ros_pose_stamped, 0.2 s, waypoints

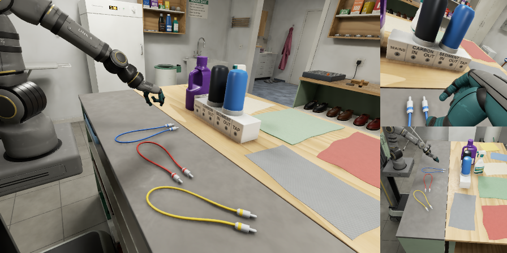R 478 -9 987, 26 25 -93, 78 -62 5, 18, tips 13 18 104, 13 61 105, 5 36 62. Base. Camera 164 -713 1248, 52 74 -42, 83 -55 5
pose: {position: {x: 0.4775, y: -0.0094, z: 0.9865}, orientation: {x: -0.884, y: -0.430, z: -0.175, w: 0.058}}
gripper: {position: 0.0182}
thumb: {thumb_x: 0.0129, thumb_y: 0.0177, thumb_z: 0.1038}
index: {index_x: 0.0131, index_y: 0.0607, index_z: 0.1046}
middle: {middle_x: 0.0050, middle_y: 0.0364, middle_z: 0.0616}
base: {forward: 0.0000, left: 0.0000, turn_left: 0.000}

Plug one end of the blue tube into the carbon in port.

pose: {position: {x: 0.4777, y: -0.0091, z: 0.9870}, orientation: {x: -0.884, y: -0.431, z: -0.175, w: 0.058}}
gripper: {position: 0.0221}
thumb: {thumb_x: 0.0128, thumb_y: 0.0154, thumb_z: 0.1041}
index: {index_x: 0.0130, index_y: 0.0639, index_z: 0.1050}
middle: {middle_x: 0.0051, middle_y: 0.0364, middle_z: 0.0625}
base: {forward: 0.0000, left: 0.0001, turn_left: 0.000}
